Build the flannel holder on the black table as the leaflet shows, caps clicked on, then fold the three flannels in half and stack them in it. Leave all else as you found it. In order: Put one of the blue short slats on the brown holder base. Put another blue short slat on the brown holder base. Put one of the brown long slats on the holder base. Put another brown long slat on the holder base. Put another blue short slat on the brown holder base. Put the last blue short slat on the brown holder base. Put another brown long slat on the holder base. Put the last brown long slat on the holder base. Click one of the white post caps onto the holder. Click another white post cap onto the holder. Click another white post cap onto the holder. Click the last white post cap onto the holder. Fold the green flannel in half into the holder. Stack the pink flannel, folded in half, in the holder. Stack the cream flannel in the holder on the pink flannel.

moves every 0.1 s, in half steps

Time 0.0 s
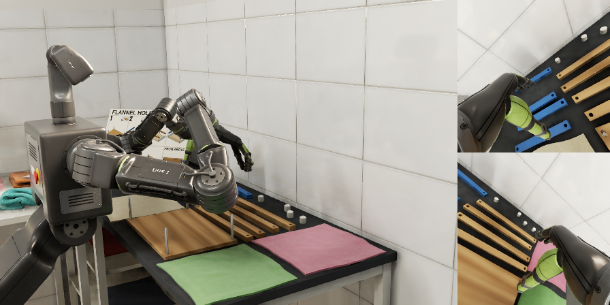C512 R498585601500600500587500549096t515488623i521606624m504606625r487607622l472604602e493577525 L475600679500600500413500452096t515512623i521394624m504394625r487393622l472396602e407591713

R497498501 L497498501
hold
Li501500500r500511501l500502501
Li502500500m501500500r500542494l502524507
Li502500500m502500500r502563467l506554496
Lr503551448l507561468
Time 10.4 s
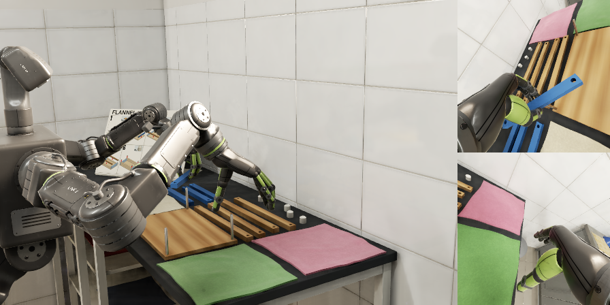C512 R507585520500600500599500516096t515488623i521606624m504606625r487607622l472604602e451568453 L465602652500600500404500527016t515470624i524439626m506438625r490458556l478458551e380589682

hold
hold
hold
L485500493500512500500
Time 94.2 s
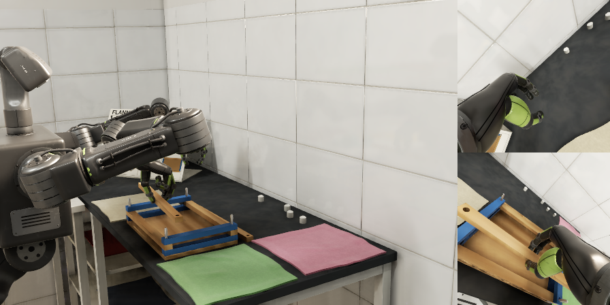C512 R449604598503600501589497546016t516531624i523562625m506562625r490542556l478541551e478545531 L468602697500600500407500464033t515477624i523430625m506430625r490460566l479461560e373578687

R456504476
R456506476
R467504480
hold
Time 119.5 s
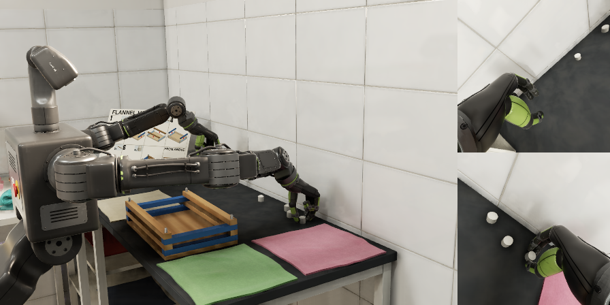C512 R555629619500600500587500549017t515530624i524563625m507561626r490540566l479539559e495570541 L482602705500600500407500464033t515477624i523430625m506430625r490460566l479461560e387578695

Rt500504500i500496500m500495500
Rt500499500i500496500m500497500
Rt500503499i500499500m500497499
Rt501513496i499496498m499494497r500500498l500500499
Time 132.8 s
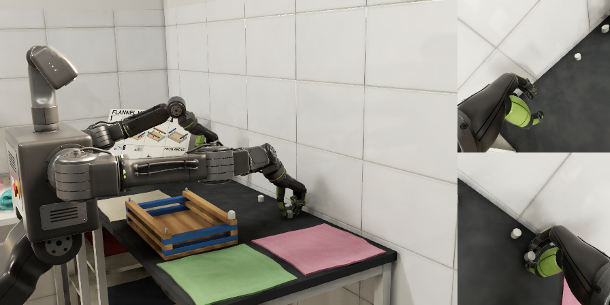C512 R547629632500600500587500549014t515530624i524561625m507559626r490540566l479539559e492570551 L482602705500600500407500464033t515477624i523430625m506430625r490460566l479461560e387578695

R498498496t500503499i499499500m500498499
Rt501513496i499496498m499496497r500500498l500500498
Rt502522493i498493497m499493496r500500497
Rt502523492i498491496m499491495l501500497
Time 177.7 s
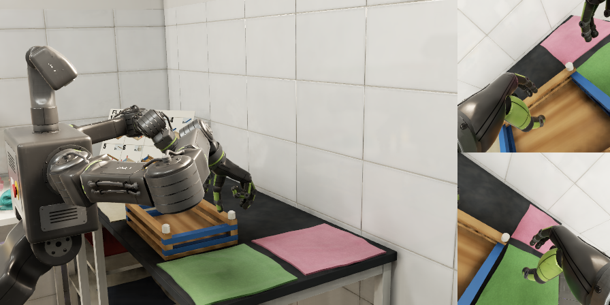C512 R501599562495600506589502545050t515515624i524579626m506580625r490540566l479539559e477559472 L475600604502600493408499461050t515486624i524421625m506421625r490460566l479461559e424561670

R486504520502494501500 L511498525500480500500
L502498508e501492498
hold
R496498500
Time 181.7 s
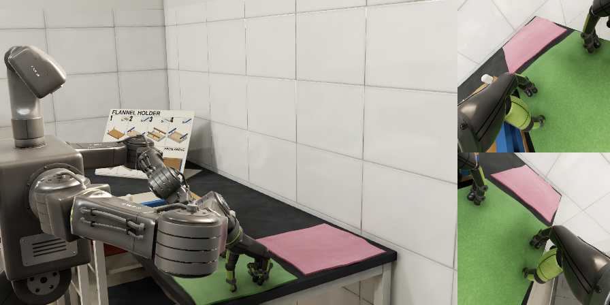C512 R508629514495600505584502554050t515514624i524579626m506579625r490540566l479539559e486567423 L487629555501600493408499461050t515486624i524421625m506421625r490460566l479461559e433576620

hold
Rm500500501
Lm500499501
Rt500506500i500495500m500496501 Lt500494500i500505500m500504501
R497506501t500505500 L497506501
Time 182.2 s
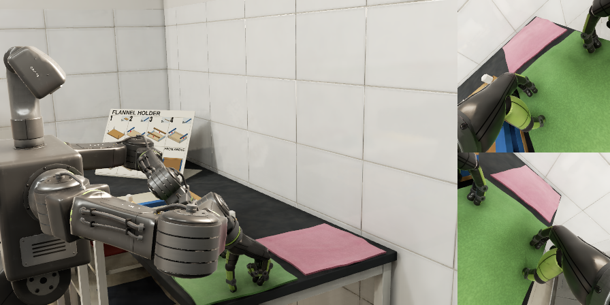C512 R508629515495600506584501554049t515515624i524578626m506579625r490540566l479539559e485567423 L487630555502600493408499461049t515486624i524421625m506421625r490460566l479461559e433576620

Rt500505500i500495500m500495500
Rt500505500i500494500m500495500 Lt500496500i500504500m500504500
Rm500495500 Lt500496500i500504500m500500501
Rt500505500i500494500m501500500 Li500504500
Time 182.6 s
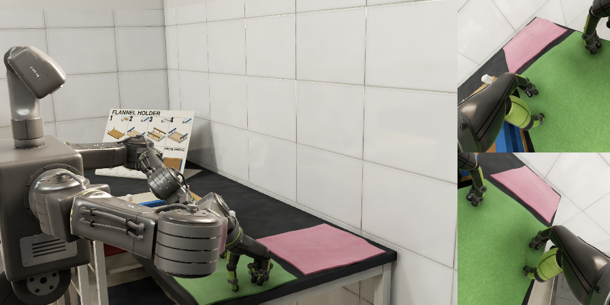C512 R509629515496600506584501554041t515518625i524572626m506577625r490540566l479539559e486567423 L488630555502600494408499461042t515481624i524427625m507423625r490460566l479461559e433576620

Rt500505500i500494500 Lt500496500i500504500
Rt500506500i500494500 Lt500496500i500504500
Rt500506499i500493499 Lt500495500i500504500
Rt500507499i500492499m500500501 Lt500495500i500504500
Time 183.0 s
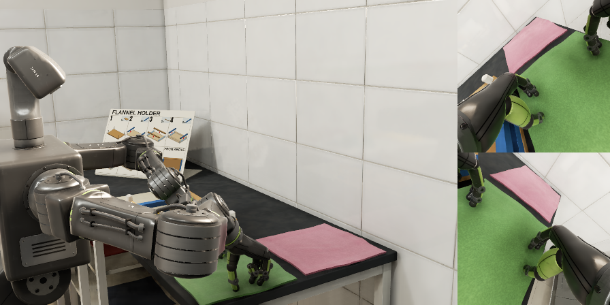C512 R509629515495600506584501554038t515520625i524568626m507578625r490540566l479539559e486567423 L488629555502600494408499461038t515479625i524431625m507422625r490460566l479461559e433576620

R496506500499498502500t500502499i499492499 Lt500495500i500505500
Ri499494500 Lt500495500i500505500
Ri500495500 Lt500494500i500505500
Ri500494500 Lt500494499i500505500
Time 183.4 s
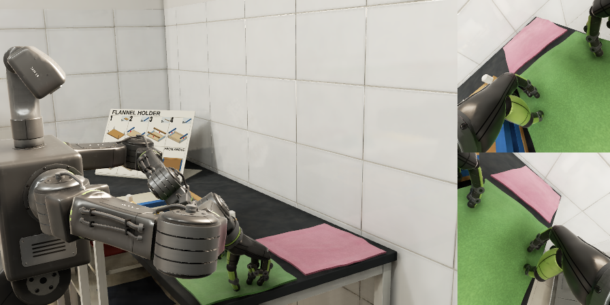C512 R509629515496600506584501554032t515522624i524561626m506578625r490540566l479539559e485567423 L488629555502600494408499461032t515476625i524436626m507422625r490460566l479461559e433576620

Ri500493499 Lt500493499i500506500
Ri500492499 Lt500493499i499506499
Ri499496499 L496508500i499507499
Rt500506499i499495498m500498499 Li499507499
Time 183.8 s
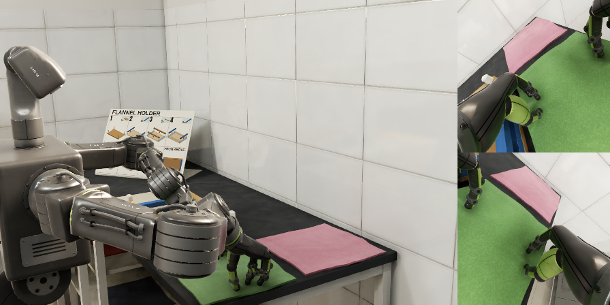C512 R509629515496600506584500554030t516521624i524555626m506577625r490540566l479539559e485567423 L488629555502600494408499461024t516471625i524442625m507422625r490460566l479461559e433576620

Rt500510498i498495498m500495499r500500497l501501498 Lt499496500
Rt501518496i498492497m500491498 Li500505500
Rt502526492i497488495m499486497r500500497l501500497 L496506500t500495500i500505500
Rt502524491i497488494m499485496r500500497l500500498 Lt500493499i500505500
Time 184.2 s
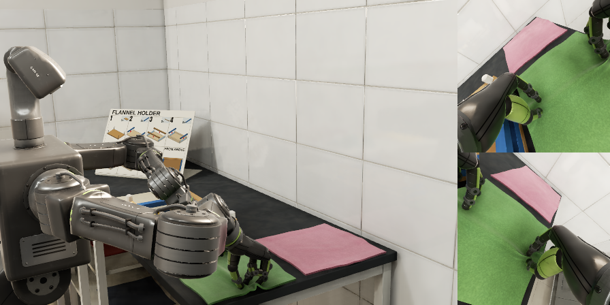C512 R509630515495600506584501554012t516534622i523551624m506572624r490540563l479539557e485567423 L488629555502600494408499461021t515470625i524447626m507422625r490460566l479461559e433576620

R496502500t502521492i497487494m499488497l500500498 Lt500493499i500506499
Rt502520492i497485494m500492498r500500497l500500498 Lt499492499
Rt503521492i498483494m500494499r500500497l500501498
Ri499482494m500494499l500501498 Lt500494499
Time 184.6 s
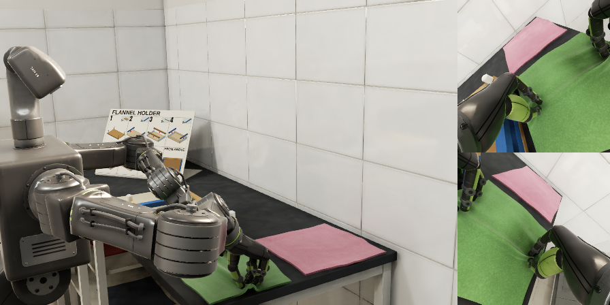C512 R508629515495600506584501555006t513536622i518552625m506562622r491540559l479540554e486567423 L487629555502600493408499461013t515464625i524452625m507422625r490460566l479461559e433576620

Rt505523491i501481493m500494499r500501498l500501498 Lt500494500
Rt504525489i498481491m500493498l500501498
Rt504526489m500493498r499501498 Lt500493499
Rm500493498r499501499l500501499 Lt500491499
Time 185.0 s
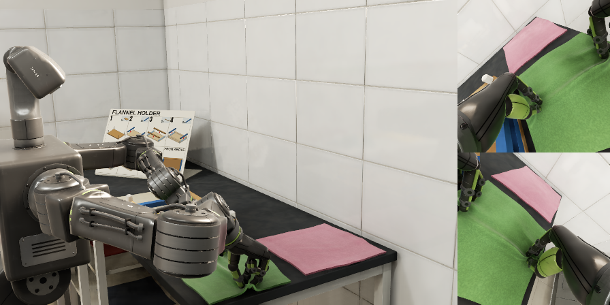C512 R508629515495600506584501554003t515536622i523550626m506559622r490541557l478541552e485567423 L487629555502600494408499461011t515462626i524452625m506421625r490460566l479461559e433576620

Rt503526489l500501499 Lt500492499m500501500
Rr500502499 Lt501488495i498505498m500505499r500500499l500500499
Rt504530486i493479490m499491496 Lt502476489i496511495m500512497r500500497l500500498
R498504499t504532485m499490496 L499504502t504463482i494516492m499520495l501500497
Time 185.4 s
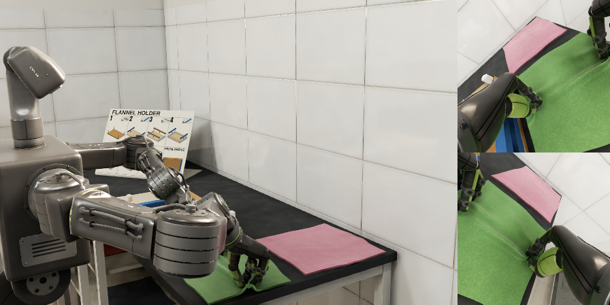C512 R508629515495600506584501555003t516537623i524550626m506559623r490543556l478542551e485567423 L487630555502600494408499461003t514456624i524453625m507423625r490460565l479461558e433576620

R497502498t504532484m499490495 L497502501t506463480i493518491m499521494r500500497
R497502498t504533483m499489495 Lt507475486i494514493m499514496r500500497l501499497
Rt504534483 Lt507476485r500500497
Lm500514496r500500497l500500498
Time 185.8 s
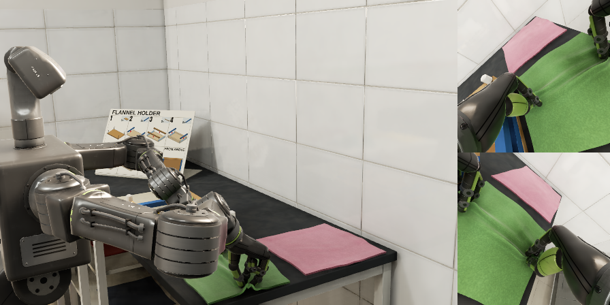C512 R508629515495600506584501555002t516537623i525550626m506558622r490543556l478542551e485567423 L488630555501600493408499462000t512444620i523457623m506429624r491460561l479460555e433576620

Lr500500497l500500498
Ll500500498
Lr499499498l500499498
hold
Ll500499499
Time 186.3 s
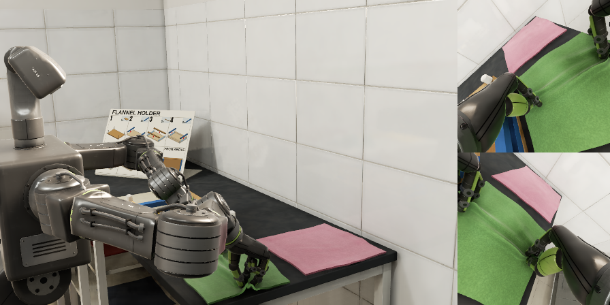C512 R508629515495600506584501555002t516537623i525550626m505558623r490543556l478542551e485567423 L488630555501600493408499462000t512444620i523457623m506429623r490460557l479460552e433576620

R497500498 L496498500r500499499l500499499
R497494498 L494490499
R497486498m500489495 L494484499r500499499l500499499
R497480501 L494480499r500498499
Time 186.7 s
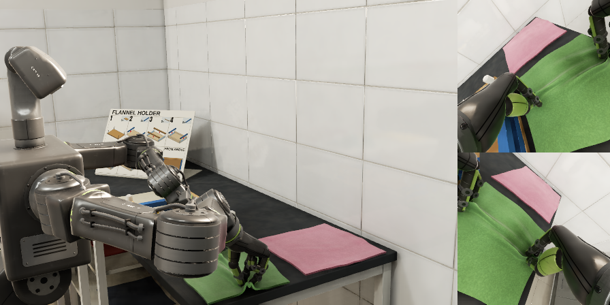C512 R508627514494600505584502554002t516537623i525550626m506558623r490543556l478542551e485567422 L487628554501600493408498461000t512445620i522457623m506429624r490459556l478458551e434575620

R497476501 L494476499
R497470501 L494468499
R499462502 L495462497
R499458502 L494460499
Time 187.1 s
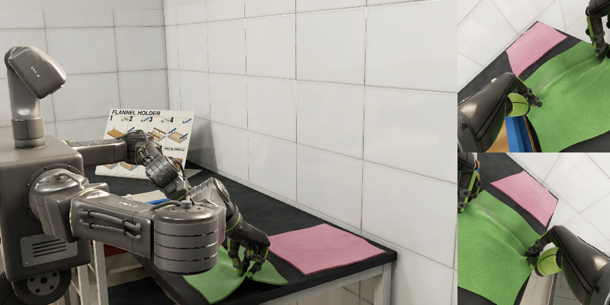C512 R508621515495600505584502554002t516537623i525550626m506558623r490543556l478542551e485565422 L486621554501600493408498461000t512445620i522457623m506429624r490457556l478458551e434572620

R499458502 L494460499
R499460502 L494458499
R501464503 L495464497
R499480502 L497478498
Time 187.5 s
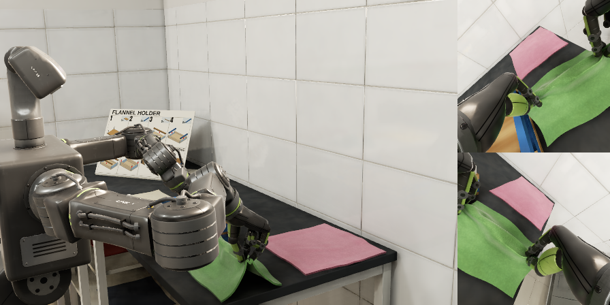C512 R509613515495600505584502554002t516537623i525550626m506558623r490543556l478542551e485563422 L485613553501600493408498461000t512445620i522457623m506429624r490457556l478458551e434568619

L497492501
hold
hold
Rt504534483
hold
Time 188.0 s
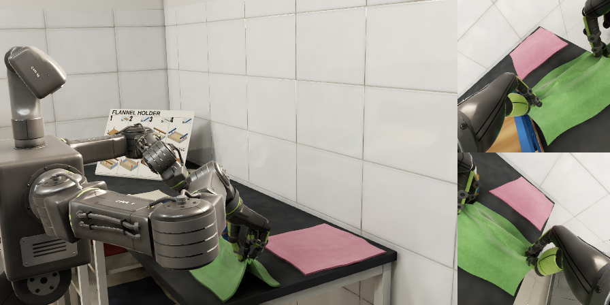C512 R509613515495600505584502554000t515540622i525550626m506556622r490543556l478542551e485563422 L485613553501600493408498461000t512445620i522457623m506429624r490457556l478458551e434568619

R495498504
Rt505524487
Rm500493497
hold
Ri495488493
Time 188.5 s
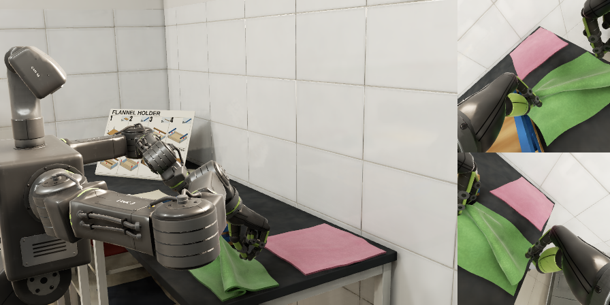C512 R508613515495600505584502554000t514548620i524545624m506554621r490543556l478542551e485563422 L485613553501600493408498461000t512445620i522457623m506429624r490457556l478458551e434568619

Rm499492496
hold
Rt505521488i496489494
Rt503509496i499500500m500491493
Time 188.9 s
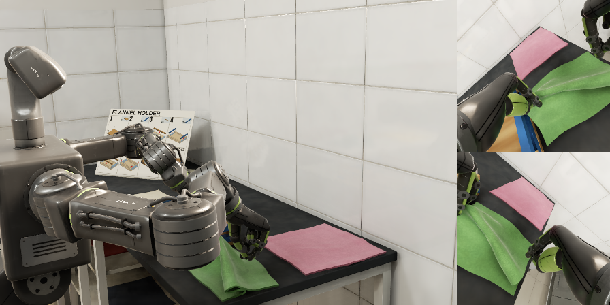C512 R508613515495600505584502554000t514550620i523547624m505554622r490543556l478542551e485563422 L485613553501600493408498461000t512445620i522457623m506429624r490457556l478458551e434568619

Rt501482506i500526505m500487480r500499502l501499501
Rt499458507i496548502m499488465r500498504
Rt499449505i495549499m500491461r500499506l500499504
Rt500456498i495531496m501499476r500498507l500498505
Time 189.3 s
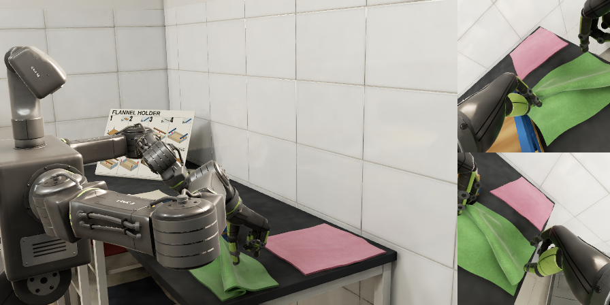C512 R508613515495600505584502554037t513514627i520590628m505542588r490541560l479541553e485563422 L485613553501600493408498461000t512445620i522457623m506429624r490457556l478458551e434568619

Rt502474496i495516496m501500489
Rm501500494r500499503l500500502
Rm500501496r500500502l500500502
hold
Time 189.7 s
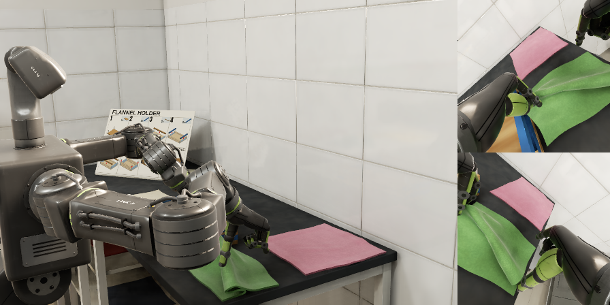C512 R508613515495600505584502554071t515489623i515606624m506543575r490540565l478540557e485563422 L485613553501600493408498461000t512445620i522457623m506429624r490457556l478458551e434568619

R501500503t500509501i500485502l501499503 L499500502
R506508506t500516501i500483502 L499508502
R509516508i500485501 L501514503
R511520509t500511500i500489500 L501516503
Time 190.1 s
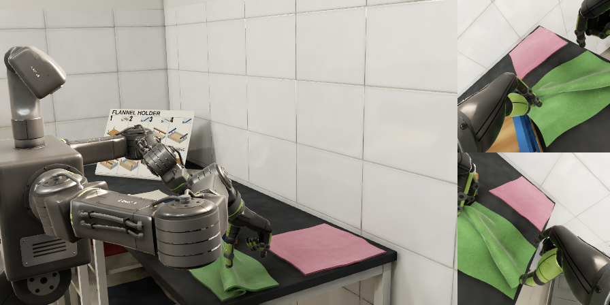C512 R510615516494600505584502554049t515502624i515589626m506544574r490540566l479539560e486564423 L486615554501600493408498461000t512445620i522457623m506429624r490457556l478458551e434569619

R512518507t500513500i500489500 L502516501
R512518507t500514500i500489500 L502516501
R512518507t500512500i500489500 L502516501
R514518508t500510500i500495500 L501516503
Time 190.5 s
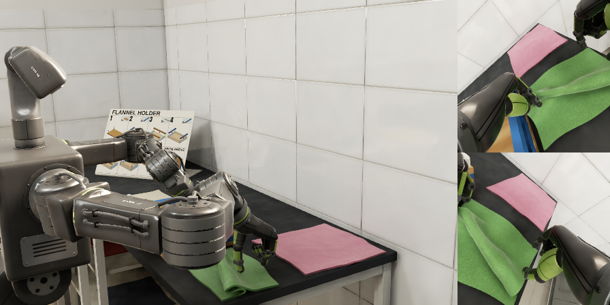C512 R513620518494600505584502554028t515517624i515576626m506544574r490540566l479539560e488565425 L487619554501600493408498461000t512445620i522457623m506429624r490457556l478458551e434571619

R511518509t500507500i500494500 L501514503e500502500
R512518507t500503499i500492498l500500499e506498509 L502514501
R510514506t500501500i500496500l500500499 L500512500
Rt501507499i501492499m500500499 L498506499
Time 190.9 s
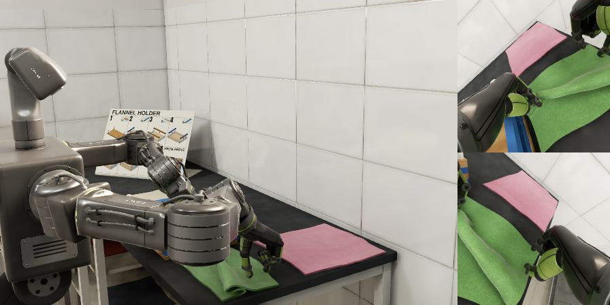C512 R516624519494600505584502554018t515523624i515568625m506543574r490540566l479539559e489565427 L487623554501600493408498461000t512445620i522457623m506429624r490457556l478458551e434573619

Rt500500501i500501501m501500500l500500501
Rt499500500m500500501 L497498501
R497498501t499498500m500500501
R497500501
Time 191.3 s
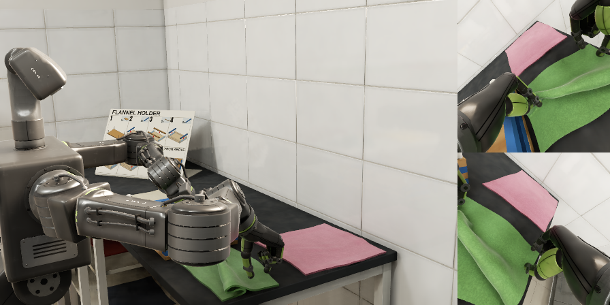C512 R516624519495600505584502554017t515524624i516569626m506543575r490540566l479539560e489565428 L487623554501600493408498461000t512445620i522457623m506429624r490457556l478458551e434573619

R497508501
R497514501
R497516501
R497516501
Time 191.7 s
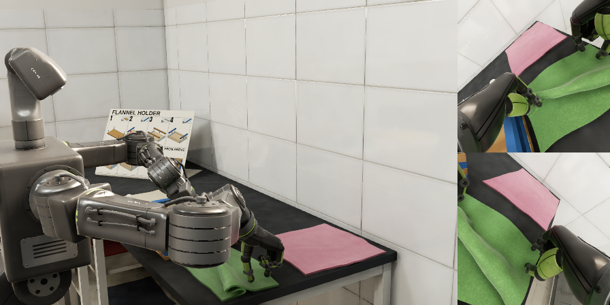C512 R516627519495600505584502554017t515525624i516569626m506543575r490540566l479539560e489566428 L487623554501600493408498461000t512445620i522457623m506429624r490457556l478458551e434573619

R497516501
R502512504
R511506509
R518504513i499502500
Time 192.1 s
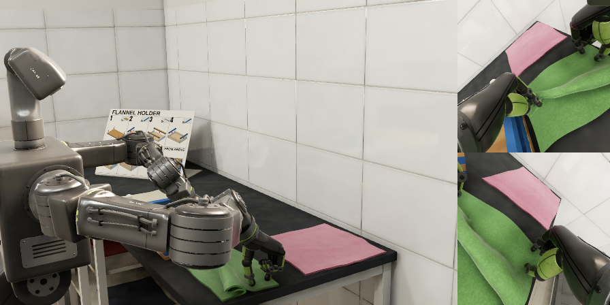C512 R517629520495600505584501554016t515524624i516565625m506543575r490540566l479539560e490567429 L487623554501600493408498461000t512445620i522457623m506429624r490457556l478458551e434573619

R523504516
R525504517i499507501
R526502518t501505500i499508501
R527502517t501507500i499509501
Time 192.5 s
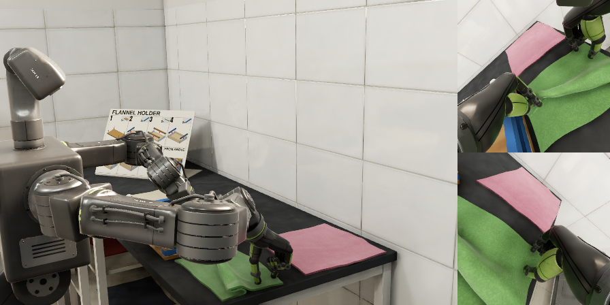C512 R522629523494600505584502554020t514520625i516565624m506543575r490540566l479539560e493567433 L487623554501600493408498461000t512445620i522457623m506429624r490457556l478458551e434573619

R527504517t501508500i498509502
R527504517t501509499i498509501
R527504517t501510499
R527504517t501510498i499509501
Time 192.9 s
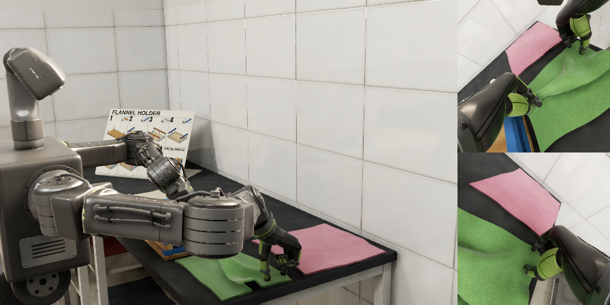C512 R527629527494600505584502555019t515521625i515568625m506543575r490540566l479539560e495566437 L487623554501600493408498461000t512445620i522457623m506429624r490457556l478458551e434573619

R527504517t501510498
R524504514
Rt500506499
hold
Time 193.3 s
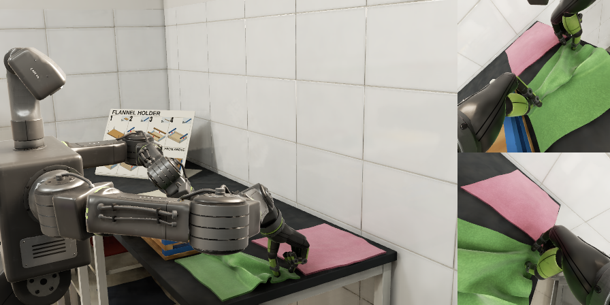C512 R531629529494600505584502555012t516528624i515568625m506543575r490540566l479539560e497566440 L487623554501600493408498461000t512445620i522457623m506429624r490457556l478458551e434573619

Rt499502500i499509502
Rt499501500
Rt499500500i499510502
R500494500t499491500i499518500
R498470499t499489500i500520500
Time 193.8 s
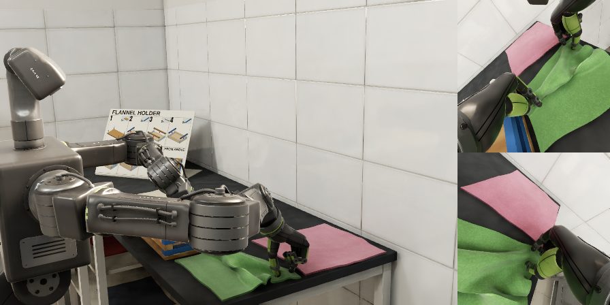C512 R531629529495600505584501554016t515527624i515573626m506543575r490540566l479539560e497566440 L487623554501600493408498461000t512445620i522457623m506429624r490457556l478458551e434573619

R487454494498500503500t499489500i500516499
R462456482496500507500t500495500i500499499
R441468469493500512500i500491500e485482475
R435476465492500514500i500490500e483484474
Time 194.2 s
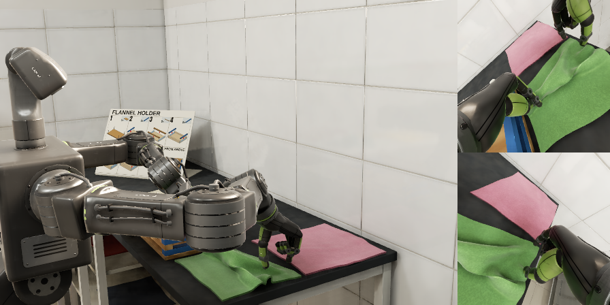C512 R525621525490599502584508554031t515517624i515582625m506543575r490540566l479539560e494563435 L487623554501600493408498461000t512445620i522457623m506429624r490457556l478458551e434572619

R436482466492500514500e482486473
R430496465491500515500
R428500464492500516500
R429504462492500516500
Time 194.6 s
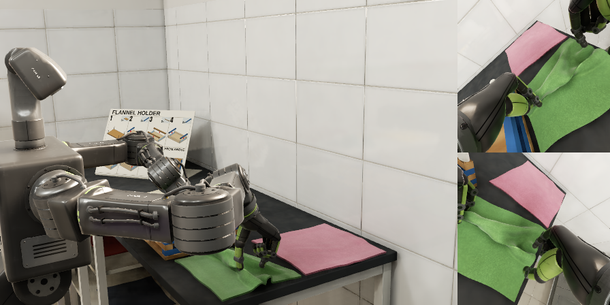C512 R510620517479598497582519553028t515517624i515577625m506543575r490540566l479539560e490562429 L487623554501600493408498461000t512445620i522457623m506429624r490457556l478458551e434573619

R436510466493500512500
R453526477496500507500
R471536487
R485528493
